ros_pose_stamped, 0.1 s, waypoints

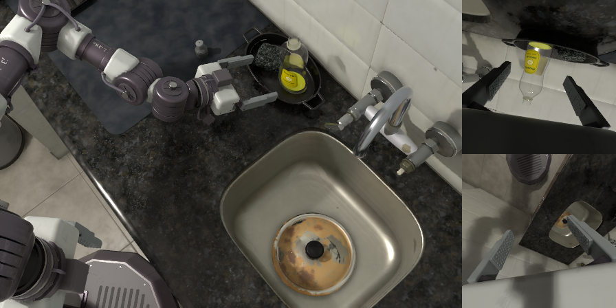R 376 35 1313, 0 0 -100, 0 100 0, 104. L 539 562 958, 76 50 -41, -55 83 0, 104. Camera 643 -18 1935, -14 37 -92, 99 11 -11
right_pose: {position: {x: 0.3759, y: 0.0348, z: 1.3128}, orientation: {x: 0.001, y: -1.000, z: 0.001, w: 0.001}}
right_gripper: {position: 0.1040}
left_pose: {position: {x: 0.5392, y: 0.5622, z: 0.9576}, orientation: {x: -0.242, y: 0.804, z: 0.156, w: 0.521}}
left_gripper: {position: 0.1036}

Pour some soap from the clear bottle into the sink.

right_pose: {position: {x: 0.3768, y: 0.0349, z: 1.3125}, orientation: {x: 0.001, y: -1.000, z: 0.001, w: 0.000}}
left_pose: {position: {x: 0.5646, y: 0.5750, z: 0.9521}, orientation: {x: -0.274, y: 0.794, z: 0.177, w: 0.513}}
left_gripper: {position: 0.0966}
